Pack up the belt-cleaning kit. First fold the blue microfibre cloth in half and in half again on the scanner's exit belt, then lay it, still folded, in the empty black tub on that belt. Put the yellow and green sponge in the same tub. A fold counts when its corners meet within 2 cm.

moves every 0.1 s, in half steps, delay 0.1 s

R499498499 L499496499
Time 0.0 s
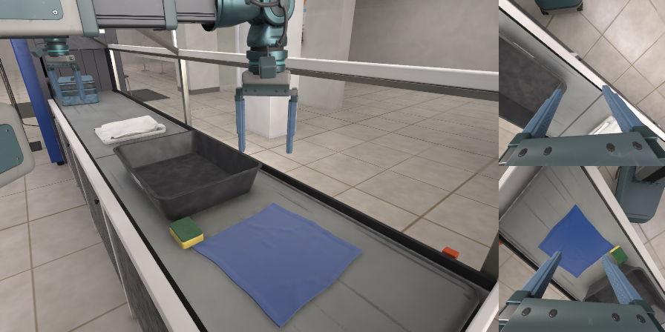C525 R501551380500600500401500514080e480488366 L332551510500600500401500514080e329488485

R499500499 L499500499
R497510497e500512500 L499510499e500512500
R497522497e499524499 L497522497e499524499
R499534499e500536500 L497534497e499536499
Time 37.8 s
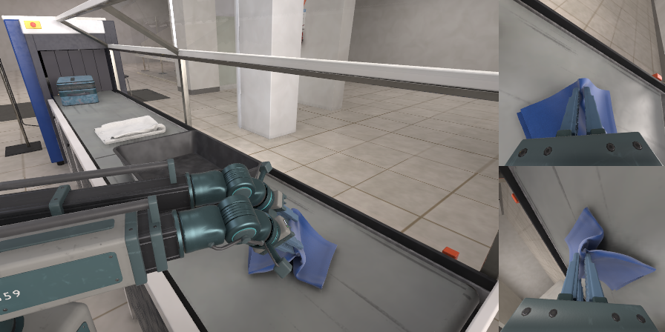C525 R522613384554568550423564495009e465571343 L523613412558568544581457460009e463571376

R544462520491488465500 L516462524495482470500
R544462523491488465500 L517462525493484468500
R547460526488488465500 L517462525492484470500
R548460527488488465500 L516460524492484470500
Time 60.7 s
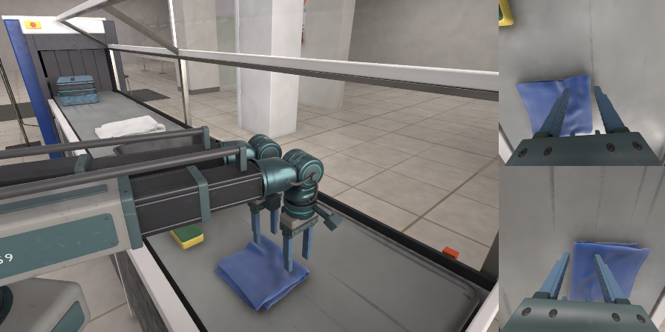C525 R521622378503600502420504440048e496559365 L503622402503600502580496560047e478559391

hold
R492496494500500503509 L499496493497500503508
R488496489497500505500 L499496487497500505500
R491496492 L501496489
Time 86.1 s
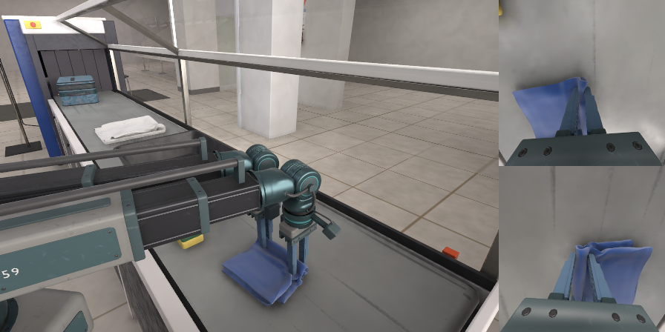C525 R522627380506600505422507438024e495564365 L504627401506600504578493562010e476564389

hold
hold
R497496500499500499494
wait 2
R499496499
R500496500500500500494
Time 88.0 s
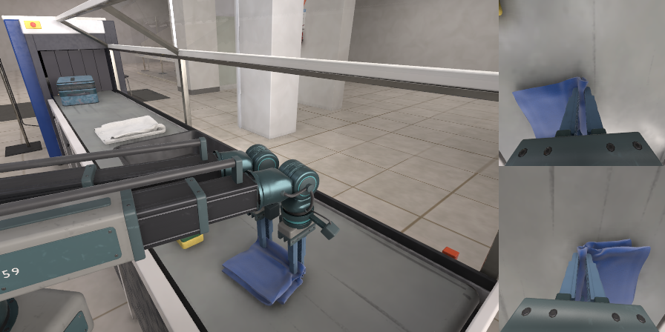C525 R521627379506600505422508438012e494564364 L504627401506600504578493562010e476564389

hold
hold
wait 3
R497492497 L500492500
R497484497e501488501 L500482500e501488499
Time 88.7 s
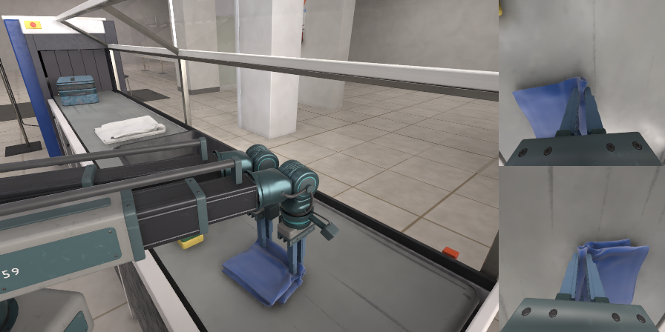C525 R521627379506600505422508438012e494564364 L504627401506600504578493562010e476564389

R499470499e501474501 L497470500e501474499
R497454500e501464501 L497454500e499464499
R497442500e501456501 L497442500e500456497
R499436499e500454500 L499436499e500454497
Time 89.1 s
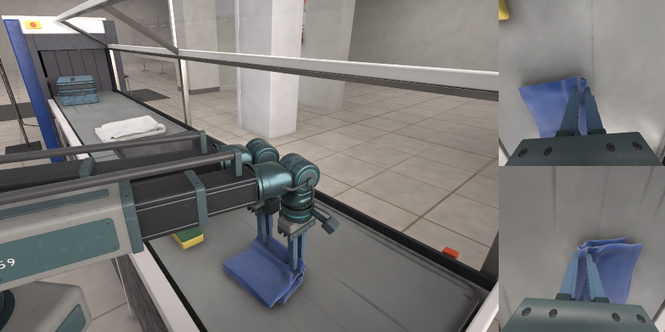C525 R521622379506600505422508438012e494559364 L504622401506600504578493562010e476559389

R499436499e503456500 L499436499e500456497
R499440499e503456500 L499440499e501456499
R499440499499500501500e504456502 L497440500e501456499
R499440499e504456502 L497440500e501456499
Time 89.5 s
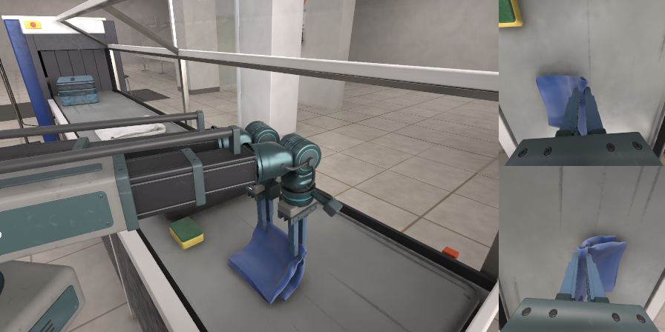C525 R521612379506600505422508438012e494549364 L504612401506600505578492562010e476549389

R497438500e501456501 L497438500e501456499
R497438500e501456501 L499440499e501456499
R499440499e503456500 L499440499e503456500
R499446499e503456500 L499446499e503456500
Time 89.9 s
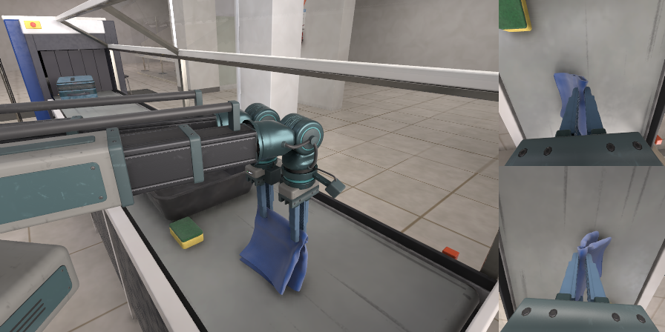C525 R521601379506600505422508438012e494536364 L504601401506600505578492562010e476536389

R499458499e504462502 L497458500e504462502
R499476499e503480500 L497476500e503480500
hold
hold
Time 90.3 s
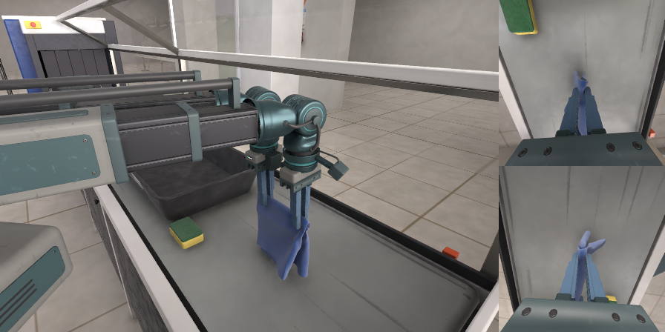C525 R521594379506600504422507438012e494531364 L504594401506600504578493562010e476531389

hold
R462496472492500509500 L462496472492500509500
R425496446485500519500 L425496446486500520500
R409494433481500524500 L409494433483500523500
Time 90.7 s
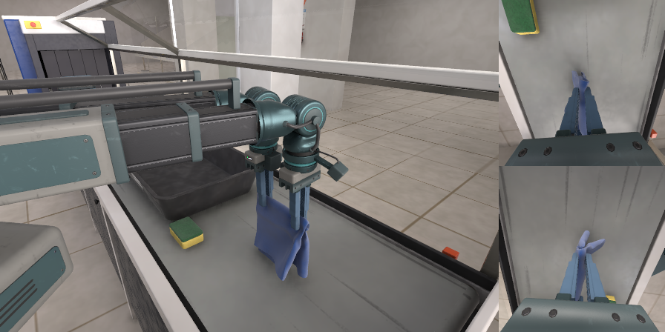C525 R518595377503600502422504438012e493531364 L501595399503600502578496562010e475531388

R411490432481500524500 L411492432481500524500
R413488432481500524500 L412488434481500524500
R416484435481500524500 L417484437481500524500
R432484450486500520500 L434484449486500520500
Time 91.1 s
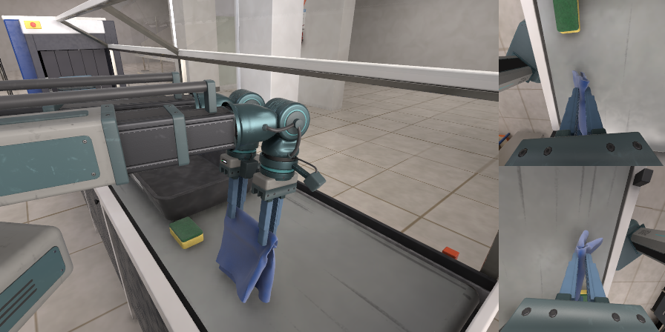C525 R499594363486599490423483438012e485531358 L482594385486598489577517561010e467531383

R454486466489500515500 L454486466489500515500
R476490481 L476490481
R492494494497500503500
hold
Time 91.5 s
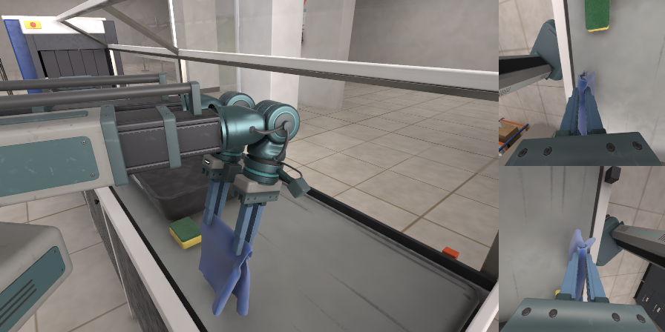C525 R489592355476595482426470440012e481531355 L472591377476595482574530559010e463531380

hold
R497496500 L497496500
hold
hold
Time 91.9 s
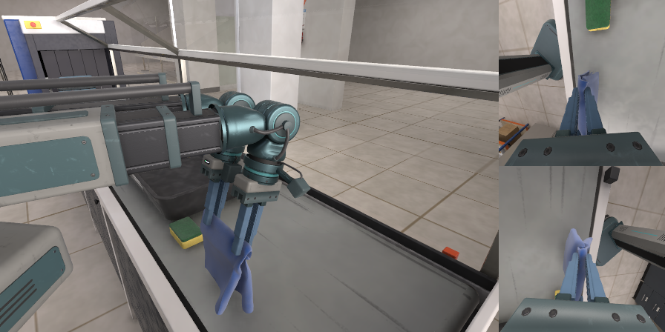C525 R489591355476595482426470440012e481531355 L472591377476595482574530559010e463531380

hold
R499498499 L499498499
R499510499e503514500 L499510499e503514500
R499526499e503530500 L499526499e504530502
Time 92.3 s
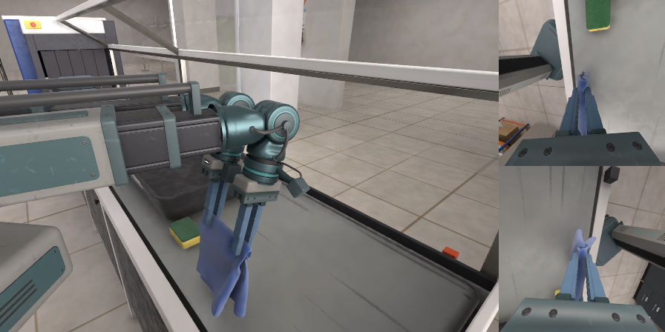C525 R489592355476595482426470440012e481532355 L472592377476595482574530559010e463532380

R497538500e501540501 L497538500e503540500
R497538500e501542501 L497538500e504542502
R497528500e503532500 L497528500e504532502
R499512499e503516500 Le504516502
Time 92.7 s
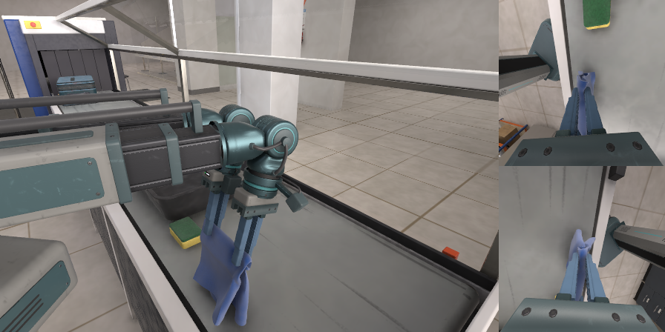C525 R489599355476595482426470440012e481539355 L472599377476595482575530559010e463539380

Re503502500
hold
hold
hold
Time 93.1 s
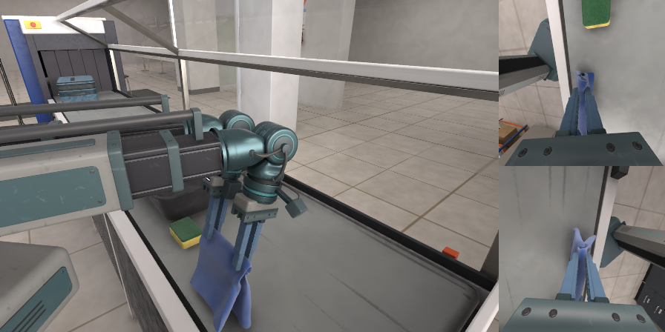C525 R489601355476595482426470440012e481541355 L472601377476595482575530559010e463541380

L499498499
R503498500 L503498503
R523496517 L523496517
R542496532 L542496532
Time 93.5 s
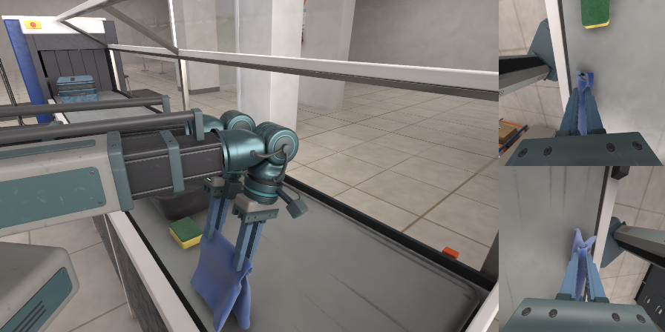C525 R490601355476595482426470440012e481541355 L472601378476595482575530559010e463541380

R543496534 L543496534
R528496523 L528496523
R512496511 L512496511
hold
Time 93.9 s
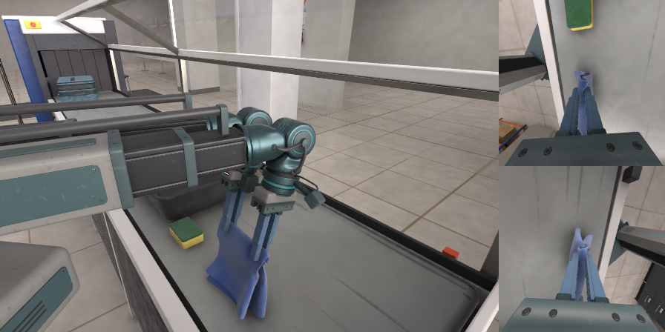C525 R498601362476595482426469440012e489541361 L481601384476595482575530559010e472541386

hold
hold
hold
R499504499e503508500 L499504499e504508502
R499520499e503524500 L499520499e504524502
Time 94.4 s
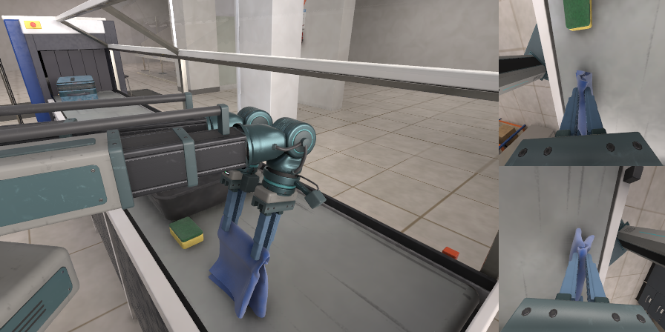C525 R498601362476595482426470440012e490541361 L481601384476595482575530559010e472541386

R499536499e503538500 L499536499e503538500
R499544499e500544500 L497544500e501544499
R497544500e500546500 L497544500e501546499
R497538500e503542500 L497538500e504542502
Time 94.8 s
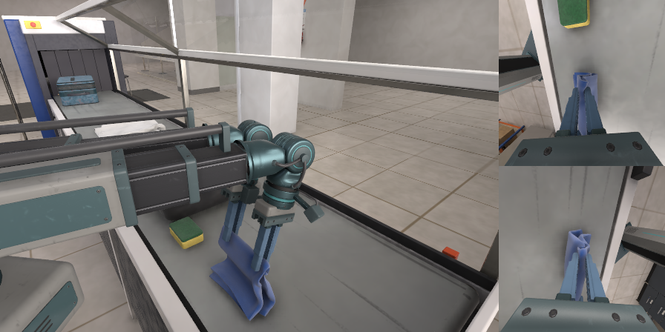C525 R498611362476595482426470440012e490551361 L481611384476595482575530559010e472551386

R499522499e503528500 L499522499e504528502
hold
hold
hold
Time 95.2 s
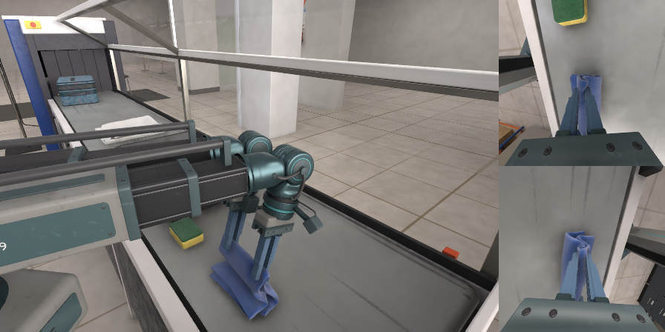C525 R498614362476595482426470440012e490554361 L481614384476595482574530559010e472554386

R497496500
hold
R505496506 L505496506
R523496517 L522496518
R537496526 L535496528
R541498531 L541498531
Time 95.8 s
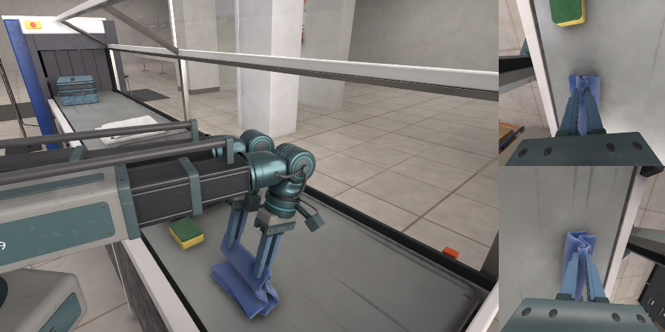C525 R501614364476595482426470440012e495554365 L484614387476595482575530559010e477554389

R535496528 L536496529
R526496520 L527496522
R515496511 L513496512
R505496503 L504496504
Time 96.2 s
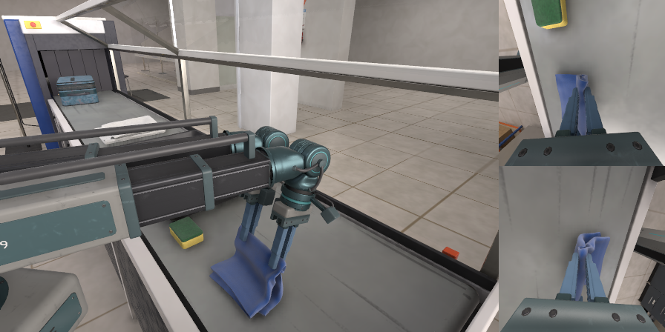C525 R508614369476595482426469440012e500554369 L491614392476595482574530559010e482554393

R500496500
hold
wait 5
R499498499 L499498499
R499512499e503516500 L499512499e504516499
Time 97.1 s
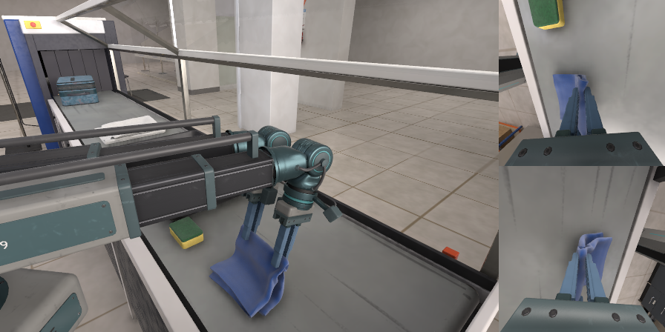C525 R509614370476595482426470440012e501554369 L492614393476595482574530559010e483554394

R499528499e503532500 L499528499e503532500
R499540499e503542500 L497540500e503542500
R499538499e503544500 L497538500e504544502
R499528499e503532500 L497528500e504532502
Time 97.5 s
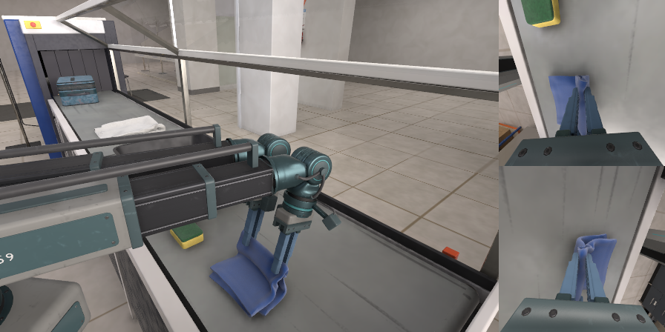C525 R509621370476595482426470440012e501562369 L492621392476595482575530559010e483562394

Re503516500 L499510499e504516502
hold
hold
R516502512505500493500 L518502514506500495500
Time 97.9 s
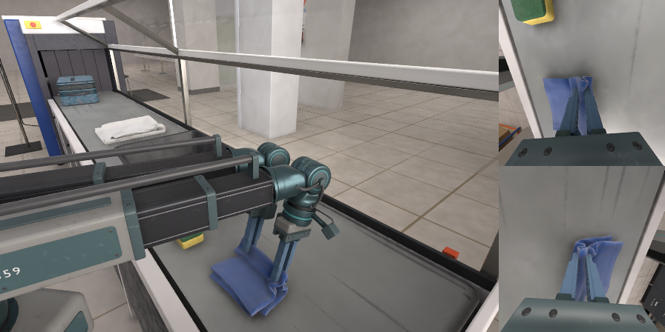C525 R509624370476595482426470440012e501564369 L492624392476595482574530559010e483564394

R535508528511500485500 L535508528512500487500
R543508534513500481500 L543508534514500482500
R542504532513500481500 L542504532513500481500
R534502526511500485500 L534502526511500485500
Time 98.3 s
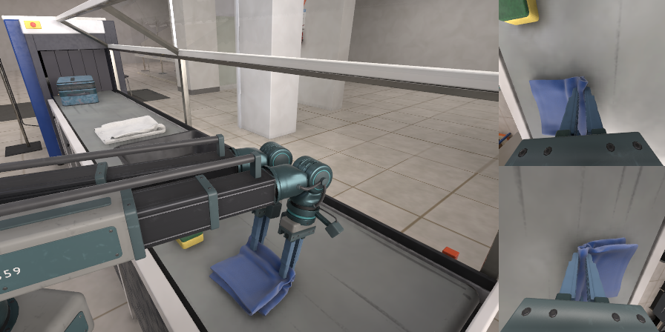C525 R515626375484598487423479439012e503564370 L498626397483598488576521561010e485564395

R524500519509500489500 L524500519509500489500
R512498508 L511498509505500493500
R503496500503500497500 L501496501
L499496499501500499500
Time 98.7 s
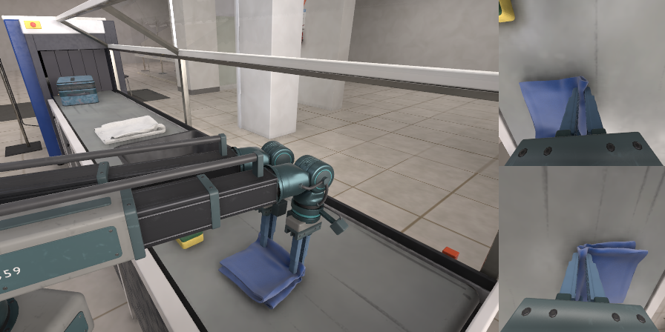C525 R521627379491599493422489438012e504564371 L504627402491599493578511562010e486564396

hold
hold
R501496501502500496536 L501496501500500497538
R504496504503500495500 L504496504503500495500
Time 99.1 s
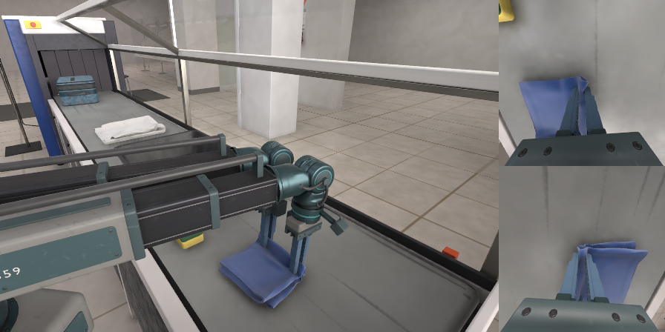C525 R521627379491599494422489438012e503564370 L504627401492599494578510562010e486564395

R511496509506500492500 L511496509506500492500
R515496511508500491500 L515496511508500491500
R514496509508500491500 L512496511508500491500
R508496506506500492500 L508496506506500492500
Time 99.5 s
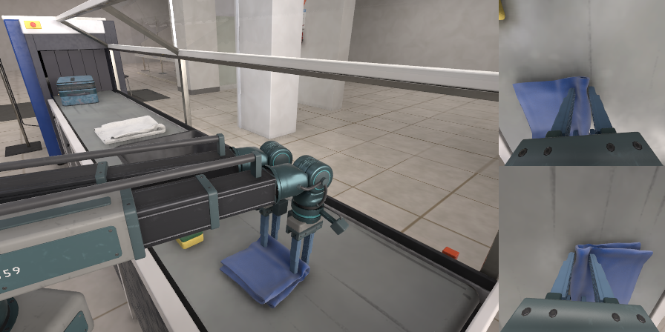C525 R524627381497600498422497438043e502564370 L506627404497600498578503562040e484564395

R503496503 L504496502
hold
hold
hold
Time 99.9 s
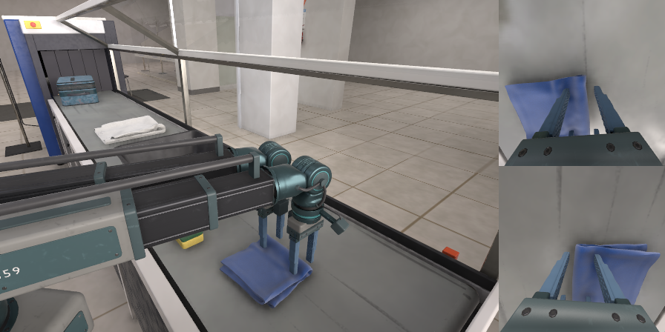C525 R524627382500600500422500438048e502564369 L507627404500600500578500562048e484564394

R500494500
R500486500e500490500 L497486500e501490499
R497470500e500476500 L499472501e501476499
R497460500e499464499 L499460499e501464499
R499462499e500468500 L499462499e501468499
R499478499e501482499 L499478499e500482497
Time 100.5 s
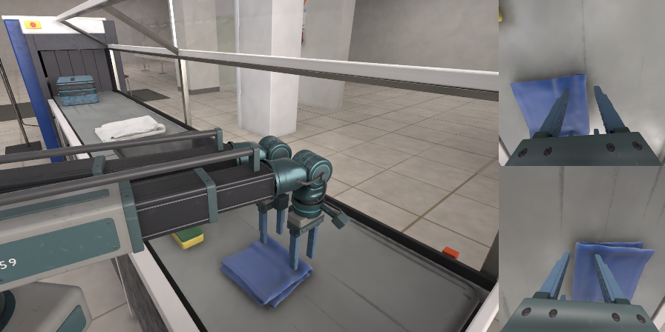C525 R524623382500600500422500438048e502560370 L507623404500600500578500562048e484560394

hold
hold
hold
hold
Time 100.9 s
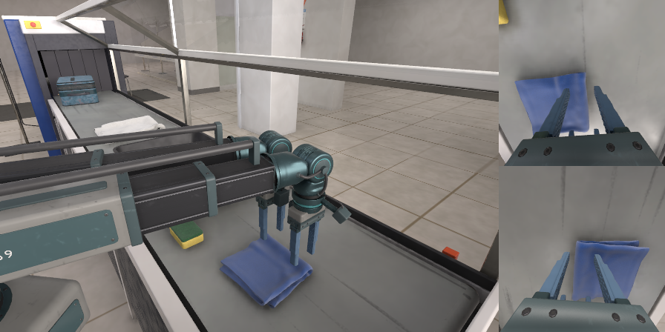C525 R525621382500600500422500438048e502558369 L508621404500600500578500562048e484558394

R500494500500500500494 L489494494
R503494503 L481494487
L485496489
R500496500 L495496494
R499496499501500499496
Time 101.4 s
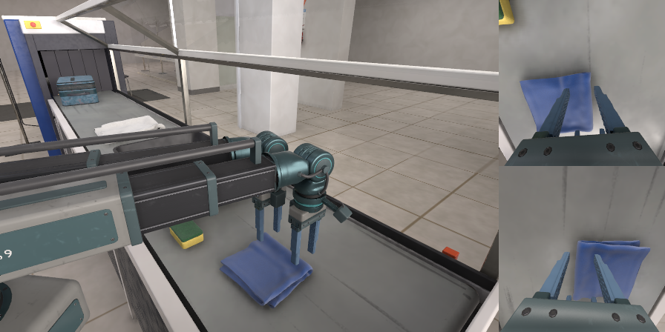C525 R525620382500600500422500438042e503557370 L505620403500600500578500562048e482557393

hold
hold
hold
R499502499 L497502500
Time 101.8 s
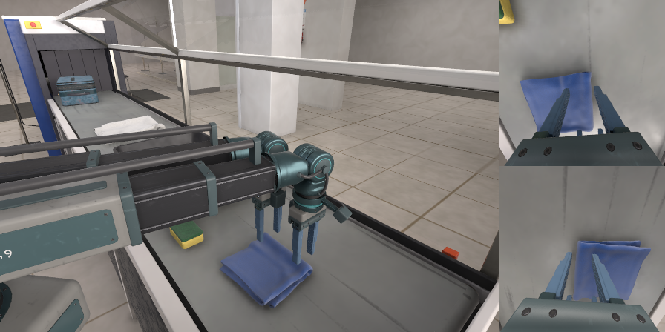C525 R525620382500600501422501438038e502557370 L505620403500600500578500562048e482557393

R499514499e503518503 L497514500e501518499
R499530499e503534503 L499530499e501534499
R497538500e503542503 L499538499e501542499
R497534500e501538501 L499534499e501538499
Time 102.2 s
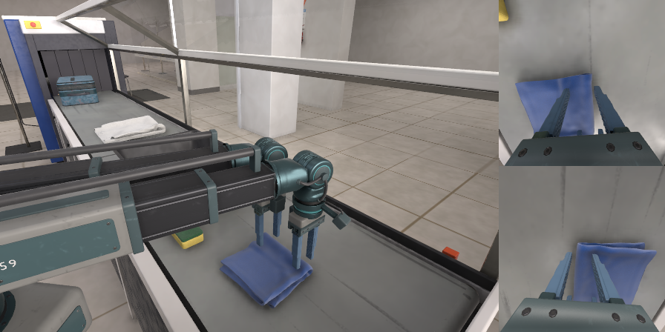C525 R525625382500600501422501438038e502561370 L505625403500600500578500562048e482561393

R499520499e503524503 L497520500e501524499
hold
L500500500
R500500500500500500500
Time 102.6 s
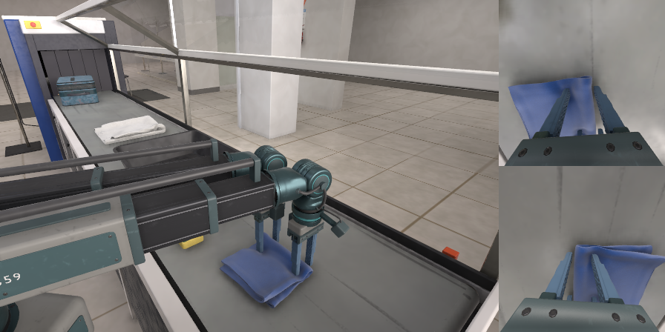C525 R525629382500600500422500438038e503567370 L505629402500600500578500562047e482567393

hold
hold
R500500500500500497494 L500500500501500499494
hold
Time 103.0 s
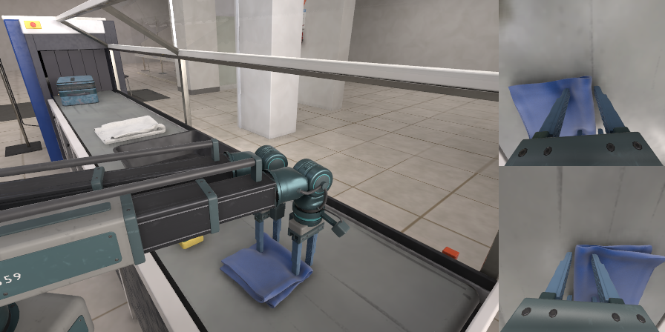C525 R525629382499600500422499438038e503567370 L505629402499600499578501562047e482567393

hold
R501500501503500497494
hold
R505500503503500497494 L503500503503500497494
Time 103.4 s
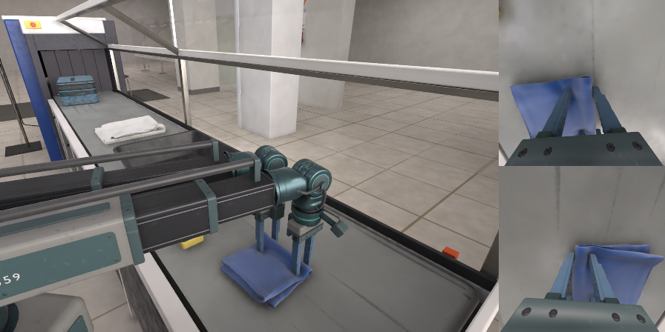C525 R524629382499600499422499438029e503567370 L505629402499600499578501562042e482567393

hold
R507500505502500496494 L504500504503500497494
hold
R507500505502500496494 L504500504503500497494
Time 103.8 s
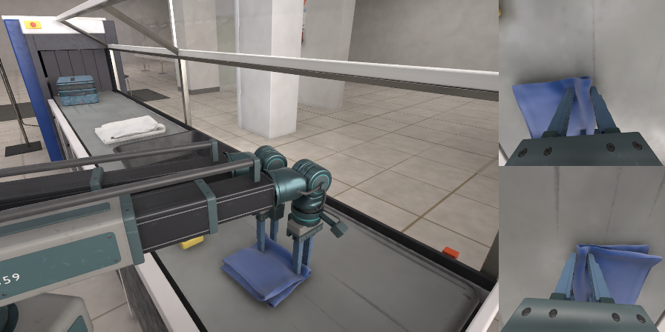C525 R524629381499600499422499438021e503567370 L504629402499600500578501562033e482567393

hold
R507500505503500497494 L504500504500500497494
hold
L505500506501500499494
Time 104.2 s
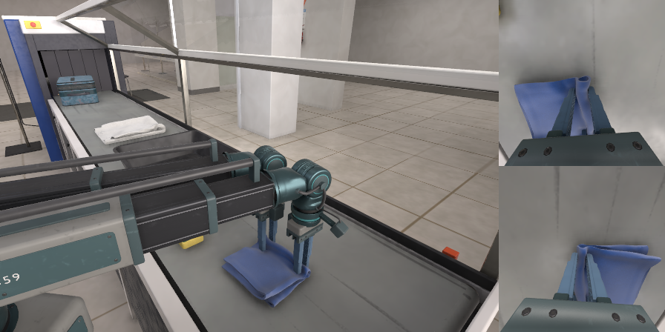C525 R524629381499600500422499438016e503567370 L504629402500600499579501562024e482567393

hold
R507500505500500497494 L504500507503498497494
hold
L504500507501500499494
